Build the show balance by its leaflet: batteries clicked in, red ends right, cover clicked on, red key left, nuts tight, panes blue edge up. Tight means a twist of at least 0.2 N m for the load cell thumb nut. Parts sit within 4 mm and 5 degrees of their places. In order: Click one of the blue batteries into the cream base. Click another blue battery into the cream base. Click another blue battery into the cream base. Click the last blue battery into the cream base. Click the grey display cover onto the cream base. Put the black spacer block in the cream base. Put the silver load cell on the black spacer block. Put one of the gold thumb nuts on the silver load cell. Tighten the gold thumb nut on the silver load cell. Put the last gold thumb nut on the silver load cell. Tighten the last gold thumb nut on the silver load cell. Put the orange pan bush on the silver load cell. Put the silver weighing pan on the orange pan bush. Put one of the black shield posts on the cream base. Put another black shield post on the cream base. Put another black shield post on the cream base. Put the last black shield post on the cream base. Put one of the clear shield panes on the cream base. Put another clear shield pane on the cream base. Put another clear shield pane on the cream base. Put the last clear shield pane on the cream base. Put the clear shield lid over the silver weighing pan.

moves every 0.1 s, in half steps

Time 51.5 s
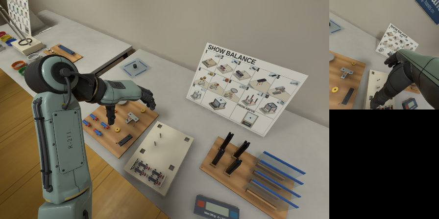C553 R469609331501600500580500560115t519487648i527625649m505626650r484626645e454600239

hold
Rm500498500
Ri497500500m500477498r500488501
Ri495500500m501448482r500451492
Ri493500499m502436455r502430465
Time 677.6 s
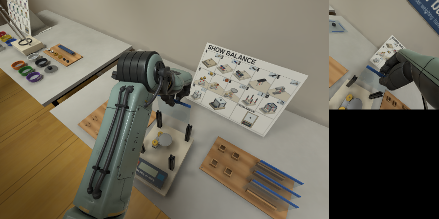C553 R507605338508600503552493585000t520547648i531563649m508564649r486552567e468576230

R500506500
R500504500t502516494i498492497m499492496
hold
hold
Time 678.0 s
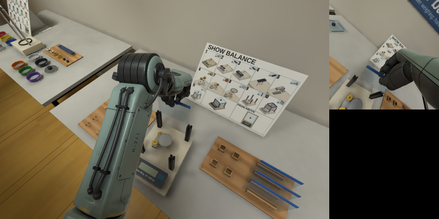C553 R507605338508600503552493585000t520547648i531564650m508564649r486552567e468576230

hold
R500502500
hold
R501502498
R501502498
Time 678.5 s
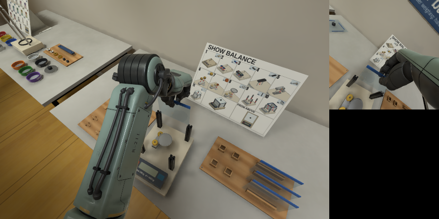C553 R507606338508600503552493585000t520547648i531564650m508564649r486552567e468576230

R498504499
R498504499
R500502500
R500502500
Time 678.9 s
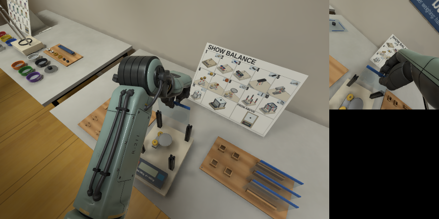C553 R507607338508600503552494585000t520547648i531564650m508564649r486552567e468576230

R500502500
R500504500
hold
R500502500
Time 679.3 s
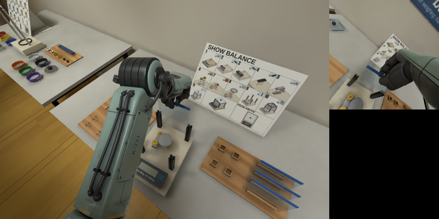C553 R507608338508600503552494585000t520547648i531564650m508564649r486552567e468576229

R500502500
hold
hold
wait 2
R499500502500498500500
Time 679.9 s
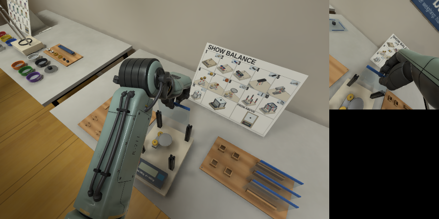C553 R507608338508600503552494585000t520547648i531564650m508564649r486552567e468576229

hold
R499498502500498500500
R499498502
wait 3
R499500502
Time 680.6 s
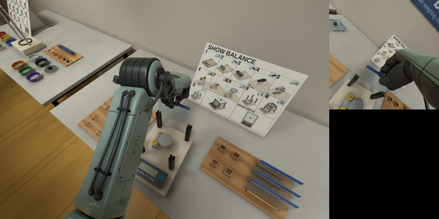C553 R506608339508600503551494586000t520547648i531564650m508564649r486552567e468576230

hold
hold
R500502500
R500504500
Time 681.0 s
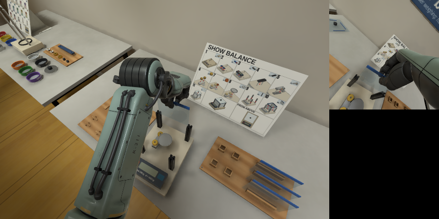C553 R506608339508600503551494586000t520547648i531564650m508564649r486552567e468576230

hold
R500502500
R500502500
R498504499
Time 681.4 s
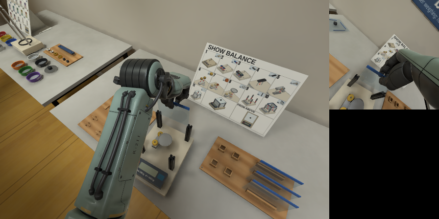C553 R506609339508600503551494586000t520547648i531564650m508564649r486552567e468576230

hold
R501502498
R500502500
R500504500
